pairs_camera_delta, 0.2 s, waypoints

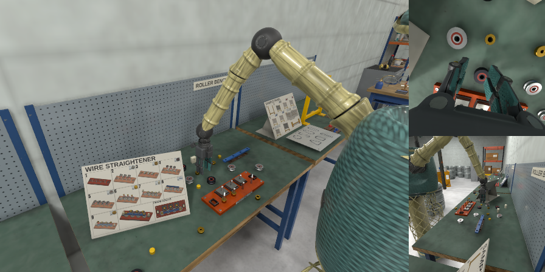R -2 178 1213, -1 89 46, 74 -30 60, 45. Base. Camera 808, 2 -89 -46

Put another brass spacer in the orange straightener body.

position x=-23 y=-11 z=+38 rotation rx=+0.3 ry=-0.1 rz=+0.2 | base forward=+0 left=+0 turn_left=+0.0
